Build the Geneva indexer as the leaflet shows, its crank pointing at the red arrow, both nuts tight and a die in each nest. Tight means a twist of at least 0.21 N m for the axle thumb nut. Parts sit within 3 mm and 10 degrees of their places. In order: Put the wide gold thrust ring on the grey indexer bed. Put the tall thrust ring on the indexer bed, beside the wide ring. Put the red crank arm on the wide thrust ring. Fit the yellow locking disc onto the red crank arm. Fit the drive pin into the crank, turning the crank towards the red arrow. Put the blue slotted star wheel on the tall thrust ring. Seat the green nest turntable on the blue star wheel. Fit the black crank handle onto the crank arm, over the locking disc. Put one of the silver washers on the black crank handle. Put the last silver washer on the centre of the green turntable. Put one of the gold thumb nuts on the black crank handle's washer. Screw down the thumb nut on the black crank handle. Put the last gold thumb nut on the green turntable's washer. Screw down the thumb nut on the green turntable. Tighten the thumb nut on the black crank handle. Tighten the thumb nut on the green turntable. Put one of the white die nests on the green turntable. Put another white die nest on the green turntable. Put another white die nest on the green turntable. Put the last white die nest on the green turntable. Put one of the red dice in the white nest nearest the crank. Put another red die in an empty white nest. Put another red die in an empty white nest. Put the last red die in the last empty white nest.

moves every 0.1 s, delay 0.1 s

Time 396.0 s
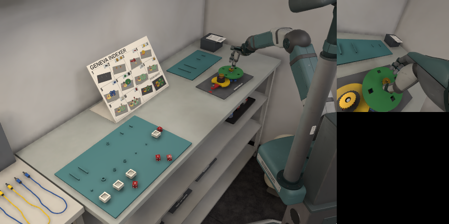C536 R590707653471595510512493599045t515515625i523581627m506568622e623624540

Rt500477497i494521497m500482459
Rt500485498i495513497m501493476
Rm501499488
Rm501499495
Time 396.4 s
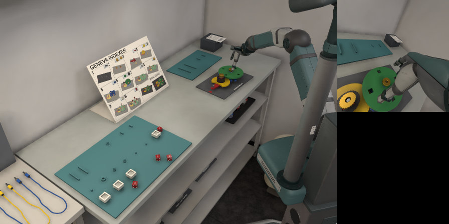C536 R590708653471595510512493599070t515489623i516605624m506544579e623624540

Rm500500496
B501500501
B508500507
B522500517
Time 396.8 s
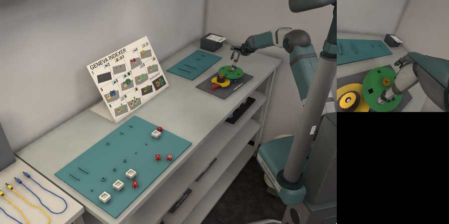C536 R589707653471595510511493599072t515488623i515605624m506544574e623624540

Rt501500500 B537501528
R498502503 B549502536
B556502540
R499500500 B558502541
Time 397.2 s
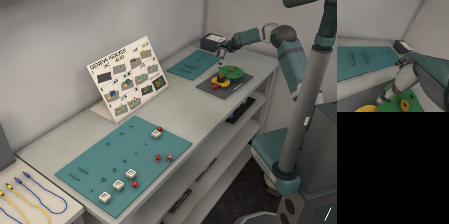C536 R568707663470595507502493600071t515488623i515605624m506544574e614625552

B554502540
B545501534
B532501523
R502498499 B517500512
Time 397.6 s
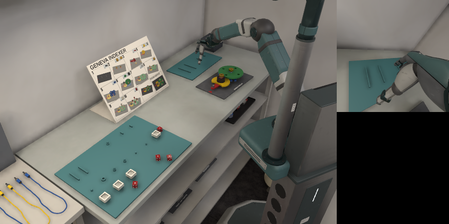C536 R541708675470595504492493599072t515488623i515605624m506544574e598625570

R502498499
hold
hold
hold
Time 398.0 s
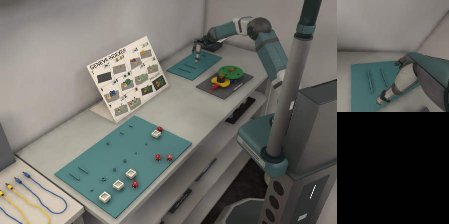C536 R538707676470595504491493599072t516488623i515605624m506544574e595625573

hold
hold
hold
hold
hold
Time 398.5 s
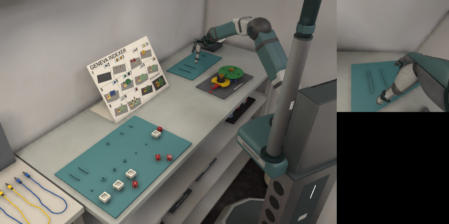C536 R538707676470595504491493599072t516488623i515605624m506544574e595625573

R495500488500497499500t500506501i500497501
R489501474501494498500t500517502i500489502
R483501460502491497500i500489501
R480502451502489496500t500513500i500487500
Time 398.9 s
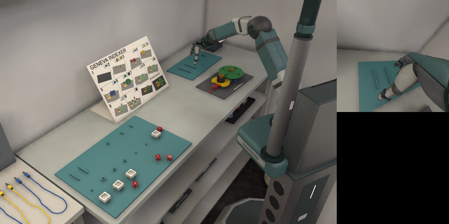C536 R535708669472596503485492599057t516499625i515598626m506544574e594622570

R478502447501488496500t500510500i500489500
R477502446501487496500t500512500i500488500
R476502446502487496500t500506500i500488500
R476502445502486496500t500504500i500490500
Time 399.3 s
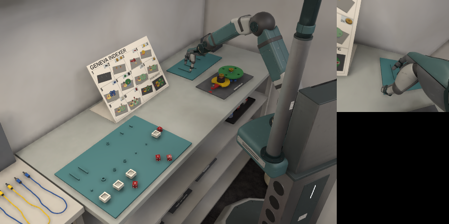C536 R526709647477597502467491594035t516513625i515583625m506544574e593614560

R476501445502486496500t500502500i500495500
R475501445502486496500i500498500
R475502445502485496500t500503500i500499500
R475503445502485496500t500501500i500497500
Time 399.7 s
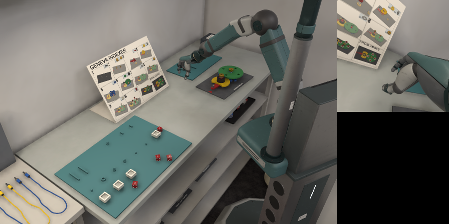C536 R517709625482598501448490585029t516515625i515576625m506544574e592609550

R475502444502485497500t500506499i500492499m500500499
R476502444502484497500t500502500i499500500m501500500
R476502444503484497500i500502500m500500501
R475502444503484497500m500500501
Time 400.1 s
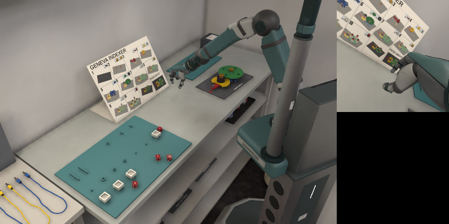C536 R508710602487599502429490570024t516519624i515573625m506543574e590606542

R475502443503484497500
R476502443503483498500
R476502444503483498500
R476502443503483498500
